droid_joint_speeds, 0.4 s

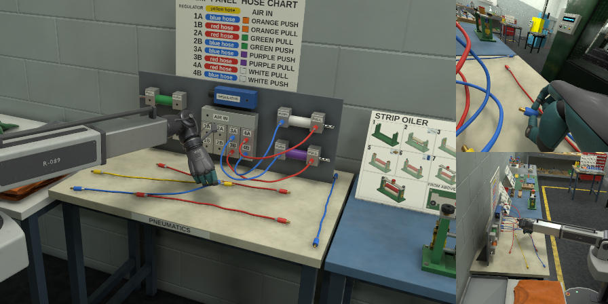R joints 11 87 208 -43 -95 133, 703 -271 44, 25 -29 -93, -73 -68 2, 0, tips 14 37 104, 19 58 102, 7 32 70, -8 29 64, -17 31 56. Torso joints 574. Base. Camera -456 -975 719, 80 46 -38, 51 -86 4

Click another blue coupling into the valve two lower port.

[0.32, -0.01, -0.004, 0.20, -0.26, 0.43, 1.00, 0.000, 0.000, 0.000, 0.000, 0.000, 0.000, 0.000, 0.000, 0.000, 0.000, 0.000, 0.000, 0.000, 0.000, 0.000, 0.000, 0.000, 0.000, 0.000]
